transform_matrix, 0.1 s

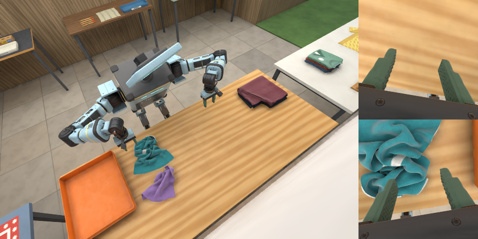R 413 -288 973, 10 1 -99, 0 -100 0, 60. L 417 312 972, 10 0 -100, 0 -100 0, 61. Base. Camera 980 -198 1874, -52 24 -82, 52 85 -8
right matrix: 0.995 0.003 0.102 0.413 0.003 -1.000 0.005 -0.288 0.102 -0.005 -0.995 0.973; gripper: 0.060
left matrix: 0.995 -0.002 0.099 0.417 -0.002 -1.000 0.003 0.312 0.099 -0.003 -0.995 0.972; gripper: 0.061
base: 0.000 0.000 0.000

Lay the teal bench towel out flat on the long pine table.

right matrix: 0.995 0.003 0.103 0.413 0.003 -1.000 0.005 -0.288 0.103 -0.005 -0.995 0.973
left matrix: 0.995 -0.002 0.100 0.417 -0.002 -1.000 0.003 0.311 0.100 -0.003 -0.995 0.973
base: 0.000 -0.030 0.000
